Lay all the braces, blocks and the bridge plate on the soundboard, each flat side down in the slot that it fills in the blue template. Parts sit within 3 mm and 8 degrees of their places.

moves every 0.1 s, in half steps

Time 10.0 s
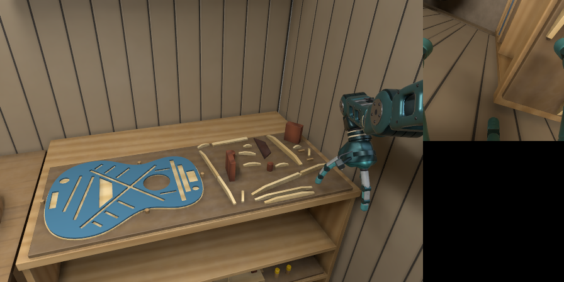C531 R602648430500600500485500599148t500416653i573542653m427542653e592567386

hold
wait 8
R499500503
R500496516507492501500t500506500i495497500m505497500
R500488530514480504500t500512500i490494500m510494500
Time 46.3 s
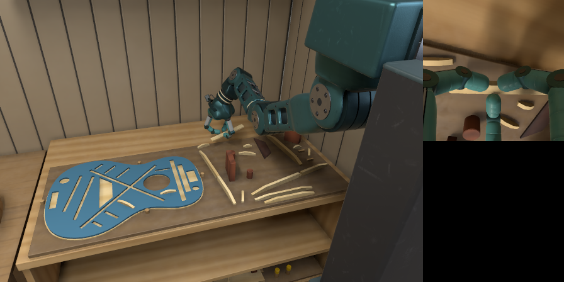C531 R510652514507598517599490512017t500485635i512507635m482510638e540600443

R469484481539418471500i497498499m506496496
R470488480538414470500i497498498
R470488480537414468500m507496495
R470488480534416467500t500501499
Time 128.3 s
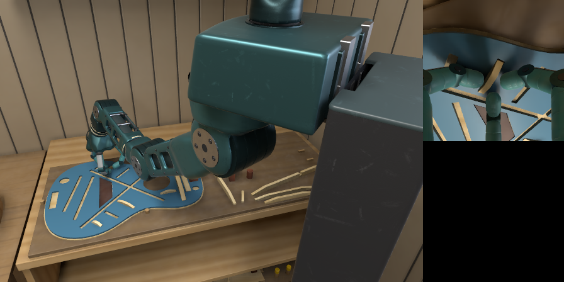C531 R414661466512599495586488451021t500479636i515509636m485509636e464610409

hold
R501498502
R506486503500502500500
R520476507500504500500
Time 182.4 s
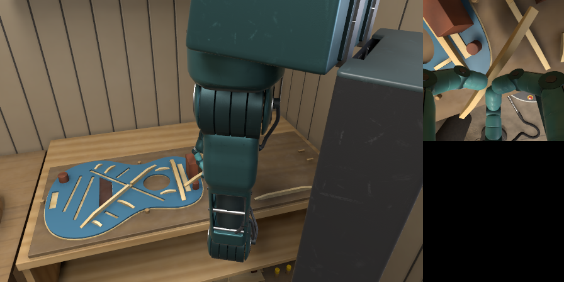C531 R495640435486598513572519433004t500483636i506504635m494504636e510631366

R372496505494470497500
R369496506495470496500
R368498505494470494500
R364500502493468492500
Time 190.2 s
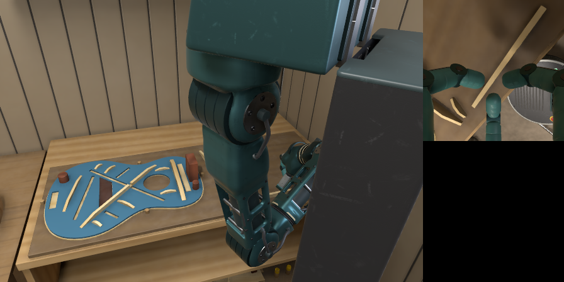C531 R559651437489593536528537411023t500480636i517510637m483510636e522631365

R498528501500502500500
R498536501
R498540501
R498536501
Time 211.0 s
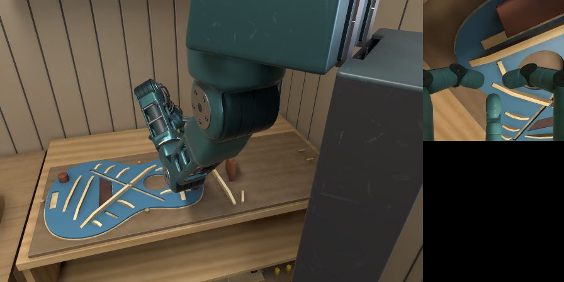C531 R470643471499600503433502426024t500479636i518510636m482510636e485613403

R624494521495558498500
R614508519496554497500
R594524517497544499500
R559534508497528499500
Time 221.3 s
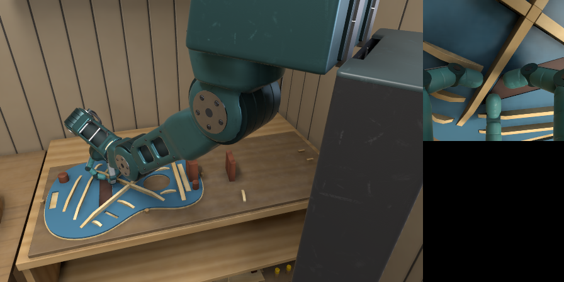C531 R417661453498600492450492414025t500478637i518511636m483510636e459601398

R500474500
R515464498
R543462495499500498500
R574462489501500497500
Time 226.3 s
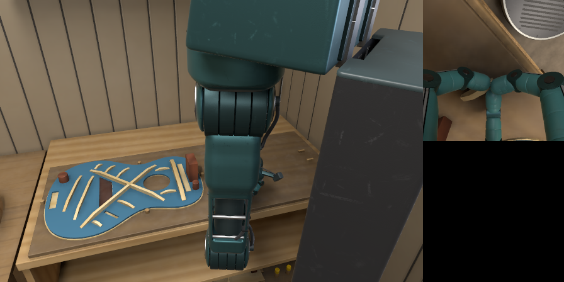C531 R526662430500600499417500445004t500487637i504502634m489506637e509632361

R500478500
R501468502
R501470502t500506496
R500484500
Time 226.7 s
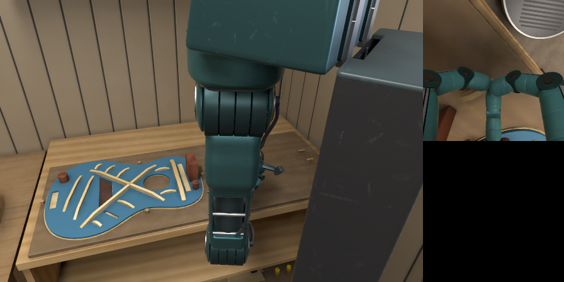C531 R526657431500600500417500445003t500487637i503502633m489506637e509632364

Ri498499498m508496495
hold
hold
R476492495500492500500
R448484488502484499500
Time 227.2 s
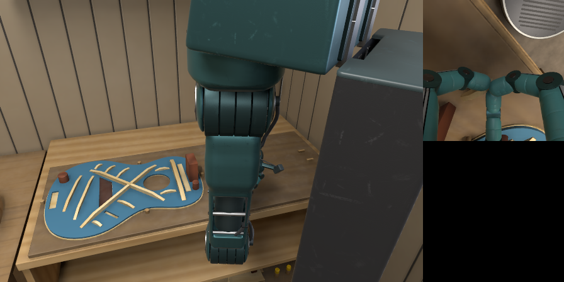C531 R524655430500600499418500443003t500487637i503502633m489506637e509632364

R419484481502476499500
R398490477501470497500
R383494475501464497500
R375496473500462500500
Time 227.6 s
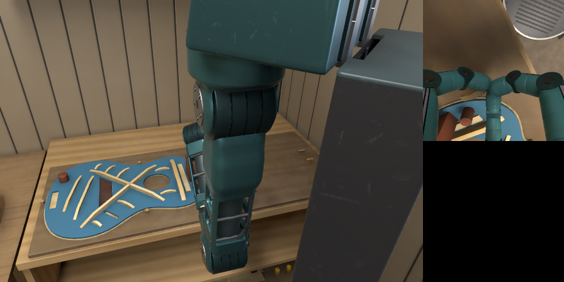C531 R503653426503600501432503426003t500487637i503502633m489506637e507632360

R374498471500462500500
R373500472500462500500
R370502472500462500500
R367504471501460502500
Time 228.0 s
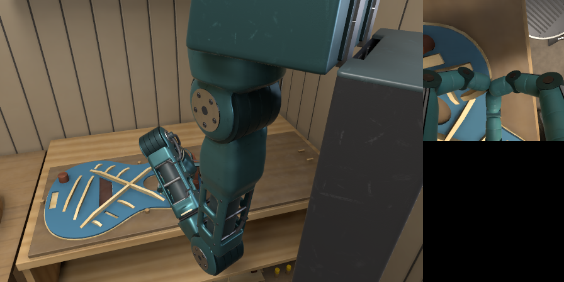C531 R476653420504600503456504410003t500487637i503502633m489506637e502632361

R362506469501458502500
R362506469501458502500
R370508472501462502500
R385514474501466502500
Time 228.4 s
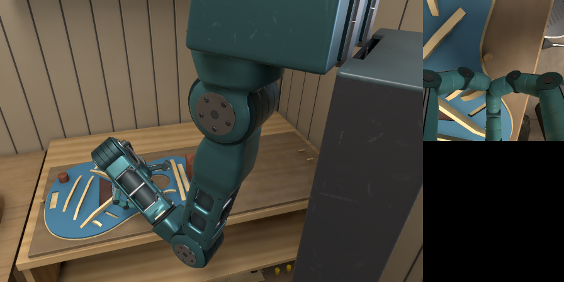C531 R450654414504600505482506402003t500487637i503502633m489506637e492630364

R419522481501474502500
R451526490501486502500
R478516498499494503500
hold
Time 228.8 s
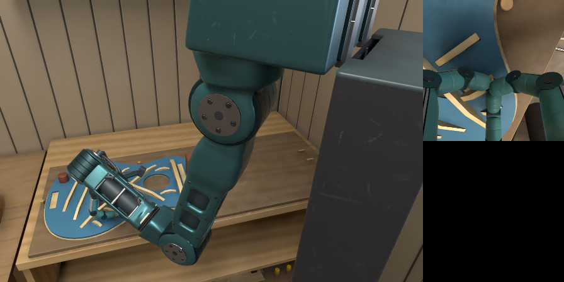C531 R434659410503600506498506400003t500487637i503502633m489506637e487629364

R501500502
hold
hold
hold
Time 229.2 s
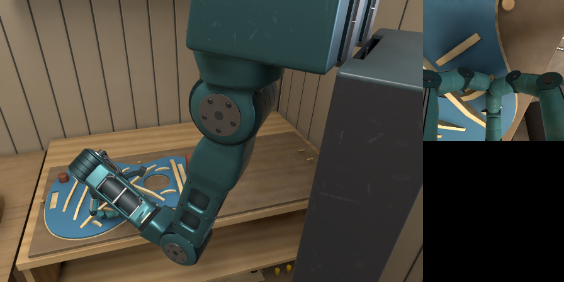C531 R434659411502600506498506400003t500487637i503502633m489506637e487629364

R498502501497502499500
R498506501
R498508501498502501500
R500508500
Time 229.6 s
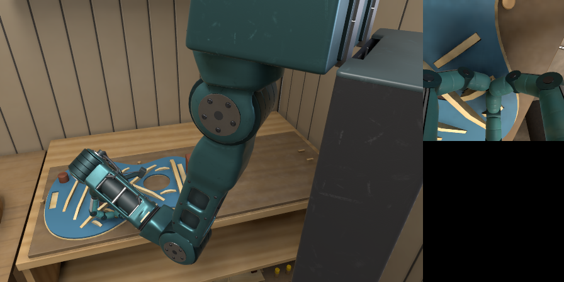C531 R434660411502600504497504400003t500487637i503502633m489506637e487629364

R502508499
R502510499
R500510500
hold
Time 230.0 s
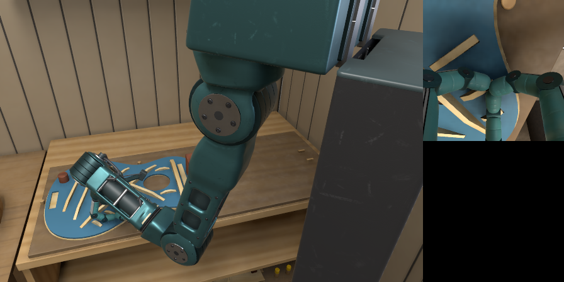C531 R434662411502600504497504400003t500487637i503502633m489506637e488629364

hold
hold
Rt500503498i499499499m504498498
Rt500500499i499500500m501500500
Rt500499500i501501500m499500500
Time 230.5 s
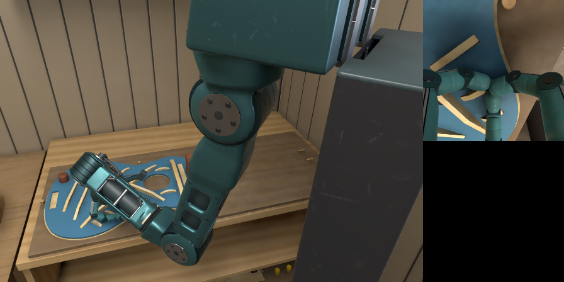C531 R434662411502600504497504400003t500487637i504502634m489506637e488629364

Rt500498500i502501500m498501500
Rt500497500i503502500m497501500
Rt500492500i511507502m493504500
Rt500495500i512507503m495503500
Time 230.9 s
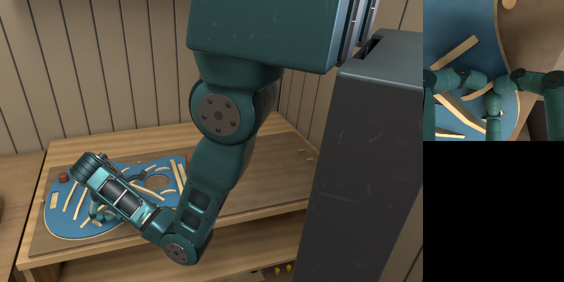C531 R434662411502600504497504400016t500481637i510506634m485509637e488629364

hold
hold
hold
R500492500
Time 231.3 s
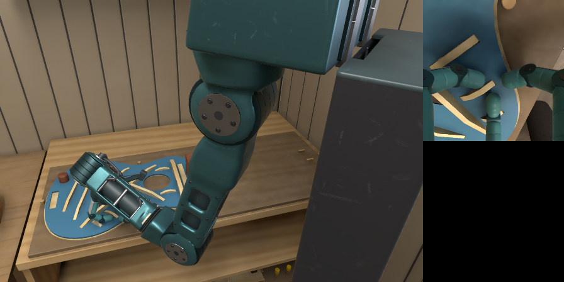C531 R434662411502600504497504400023t500480637i517510636m483510637e488629364

R503478501
R518466513500502500500
R544462530500506500500
R572460547498508501500
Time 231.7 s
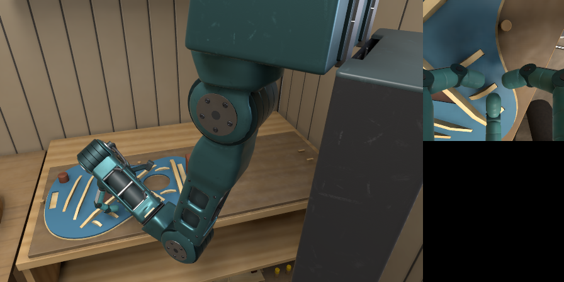C531 R441654415502600504494504400023t500480637i517510636m483510637e488629365

R596462561498510501500
R609464568497512499500
R611466569497514499500
R610470570500514500500
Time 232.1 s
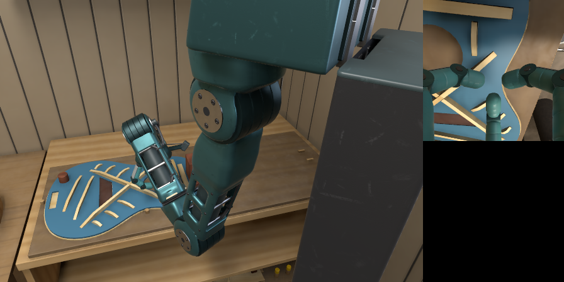C531 R464646430501600502484502401023t500480637i517510636m483510637e494629370

R610474570500514500500
R610476571499514498500
R613478572499514498500
R614480574500512500500
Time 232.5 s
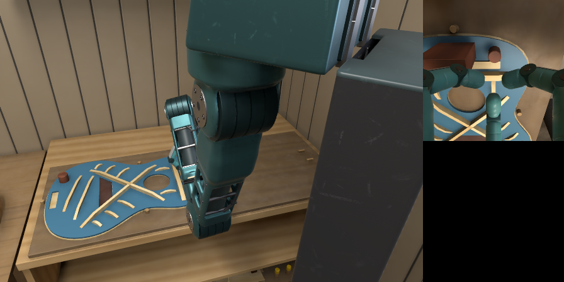C531 R489641445500600501474501403023t500480637i517510636m483510637e499628379

R615482576500514500500
R610486571500514500500
R602492565500512500500
R584500552500510500500
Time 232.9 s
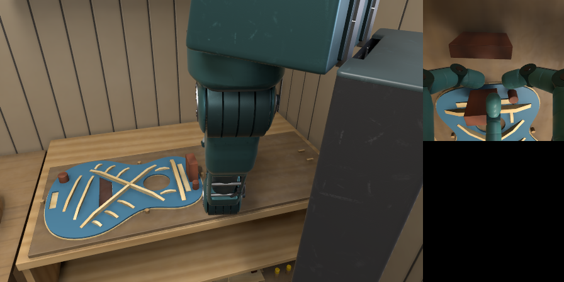C531 R512639460499600499465499406023t500480637i517510636m483510637e507624391

R557510537502508499500
R532512521
hold
R500502500
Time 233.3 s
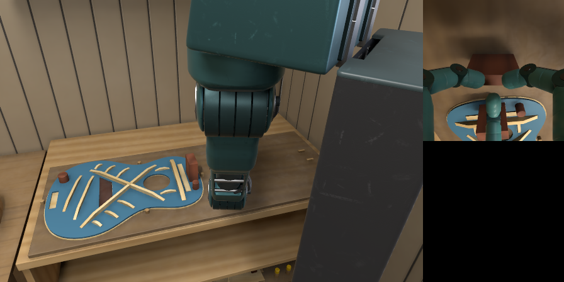C531 R519641464500600500463500407023t500480637i517510636m483510637e510622394

hold
hold
R498502501t500495500i505503500m496503500
Rt500491500i508505500m492504500
R497506499
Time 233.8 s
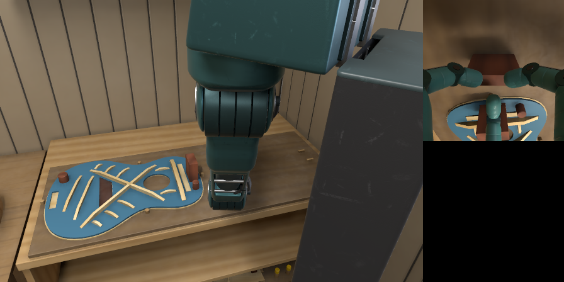C531 R518641464500600500463500407032t500475637i521512636m479512637e510623394

R497508499
R499514498
R500518500
R500522500
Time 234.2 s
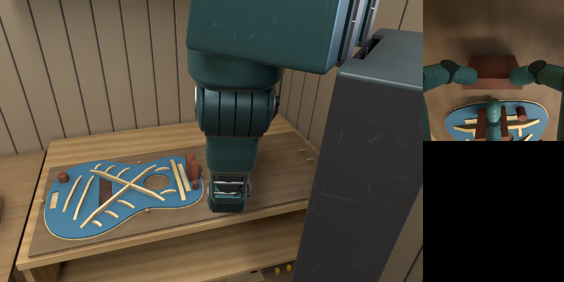C531 R518644464500600500463500407041t500471637i525514636m475514637e510623392

R500526500
R500530500
R500528500
R500518500
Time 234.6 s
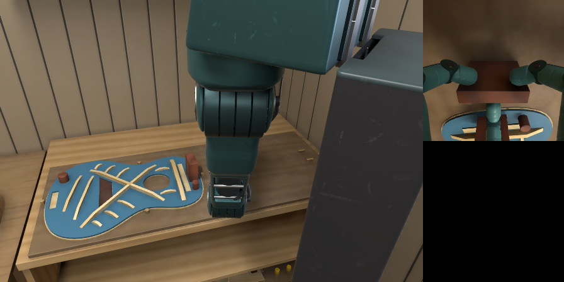C531 R518650464500600500463500407041t500471637i525514637m475514637e510625390

R500510500500500500500
R500506500
R500504500
hold
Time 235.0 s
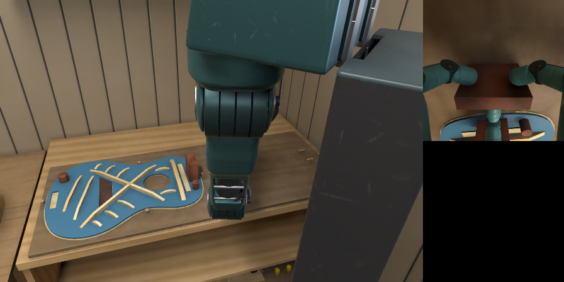C531 R518652464500600500463500407041t500471637i525514637m475514637e510625389

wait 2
Rt500507500i495497500m505497500
Rt500512500i490494500m510494500
Rt500502499i498499499m503498498
Rt500503497i496498497m505497496
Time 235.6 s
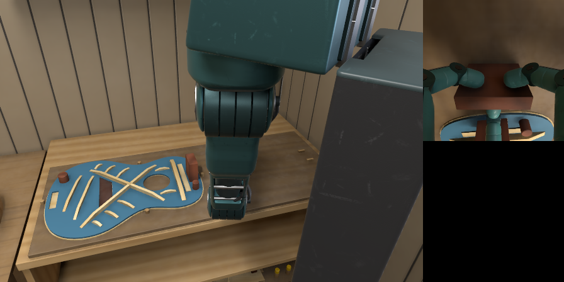C531 R518652464500600500463500407027t500479637i519511637m481511637e510625389

Rt500504497i495497496m506496495
hold
hold
Ri496497498m506496497
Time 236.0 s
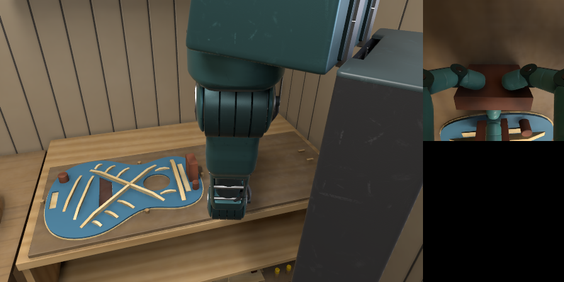C531 R518652464500600500463500407024t500480635i517510634m482511635e510625389

R500498500t500503498
R500494500
R500488500
R500484500
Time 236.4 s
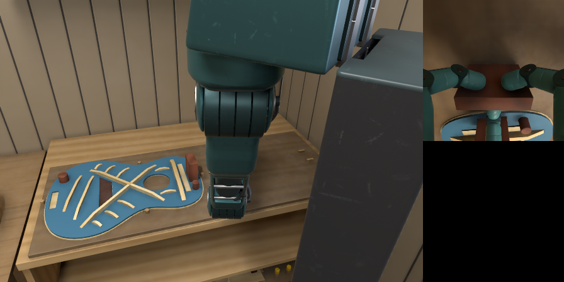C531 R518650464500600500463500407023t500481635i517510634m481511635e510625389

R500478500
R500472500
R498476501
hold
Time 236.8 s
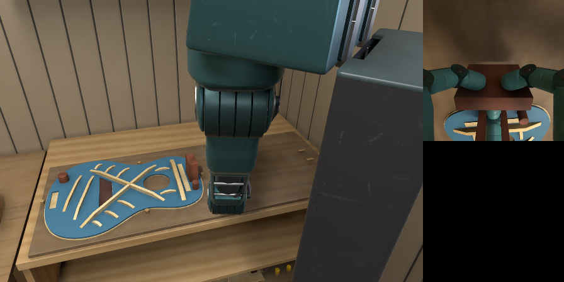C531 R518645464500600500463500407023t500481635i517510634m481511635e510624392

hold
hold
R491472496
R477446492
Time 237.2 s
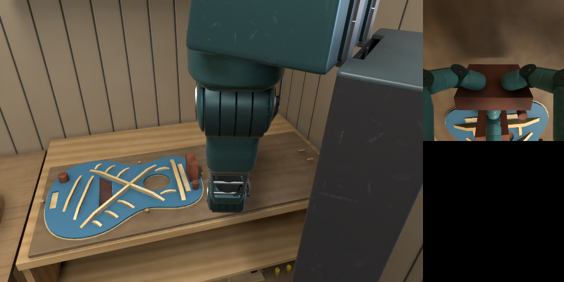C531 R517643463500600500463500407023t500481635i517510634m481511635e509623393

R444436485500498500500
R409438475
R381452470499496498500
R369470465
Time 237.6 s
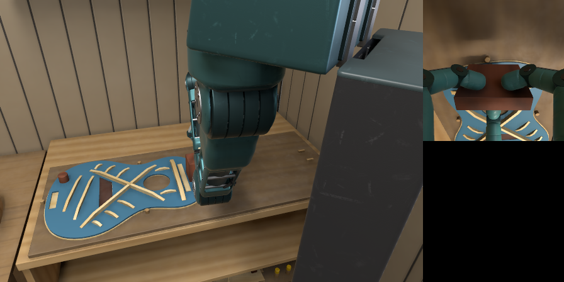C531 R500631459501600501465501406023t500481635i517510634m481511635e501621397

R362482462498496501500
R363490464498496501500
R363498464500496500500
R362504465500494500500
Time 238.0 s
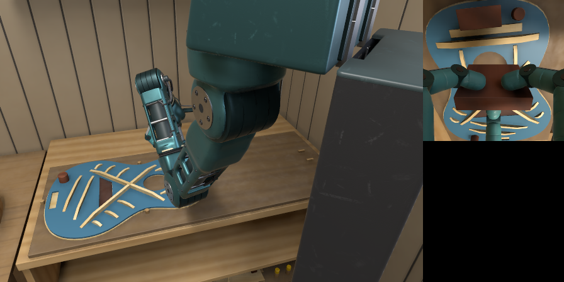C531 R466628450501600501468501405023t500481635i516510634m481511635e485619394

R362510466
R360512466498496501500
R362516465500496500500
R362520466500494500500
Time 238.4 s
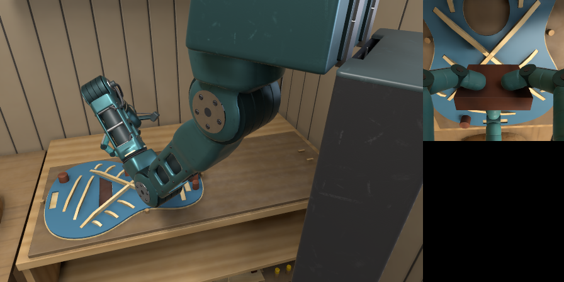C531 R435632443502600500471501404023t500481635i516509634m481511635e470614391

R367522466
R369522465501496502500
R371524466501496502500
R378528469501496502500
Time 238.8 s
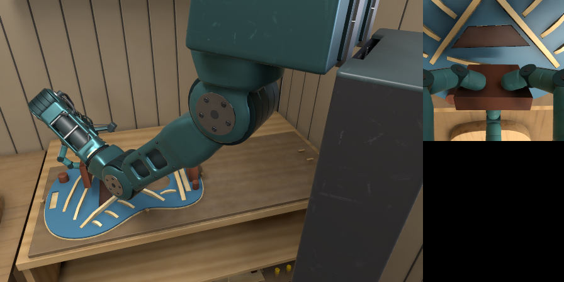C531 R407637435503600500474501403023t500481635i516509634m481511635e455605387

R389530473501496502500
R402530476
R421528482499498503500
R440526487
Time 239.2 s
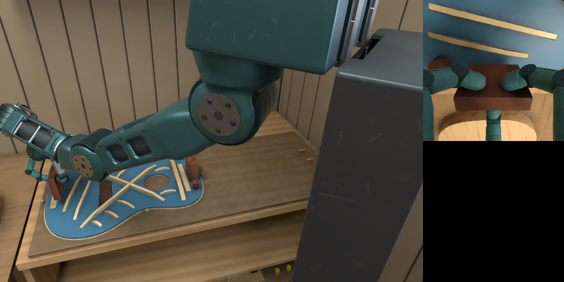C531 R387644430503600500476501403023t500481635i516509634m481511635e442591385

R465524494501498502500
R484522500
R496516500
hold
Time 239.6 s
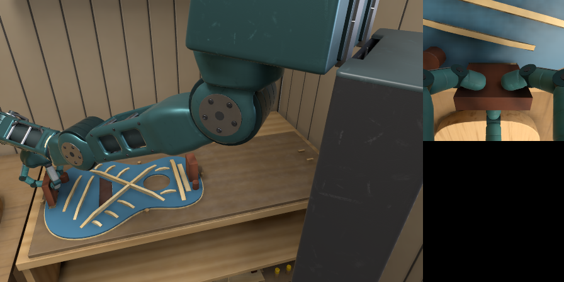C531 R383648429503600501477502403023t500481635i516509634m481511635e438584385

hold
hold
hold
R500502500498500501500
R500504500
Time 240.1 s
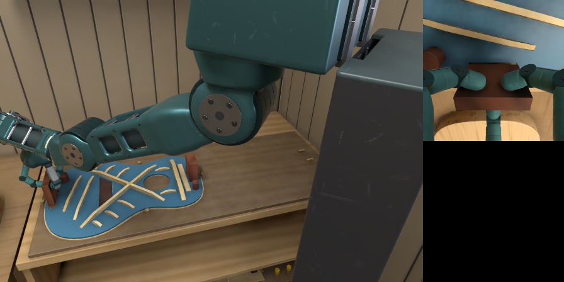C531 R383648429502600501477501403023t500481635i516509634m481511635e438585385

R500506500
R500508500
R500508500
R498508501
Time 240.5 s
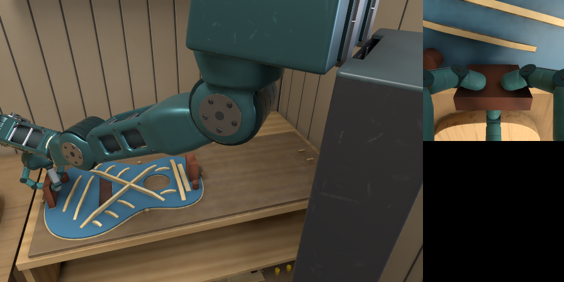C531 R383650429502600500477501403023t500481635i516509634m481511635e438584385

R498508501
hold
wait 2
Rt500501499i497499498m506497497
Rt500497500i501501500m501499499
